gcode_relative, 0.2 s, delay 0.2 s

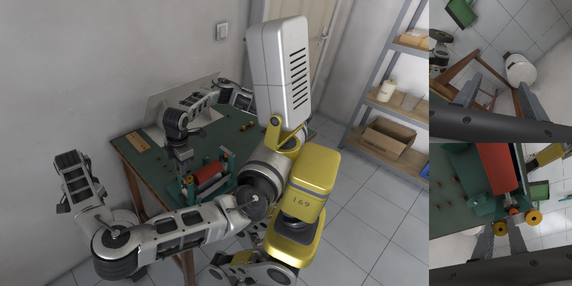R 330 120 185, 0 0 -100, -92 39 0, 23. L 481 371 141, 1 0 -100, 98 20 1, 60. Base. Camera -56 574 805, 37 -66 -65, -86 -50 2

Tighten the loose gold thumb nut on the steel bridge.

T1 G91 G1 X0.0 Y0.0 Z0.0 A0.0 B0.0 C-17.6 S16.5
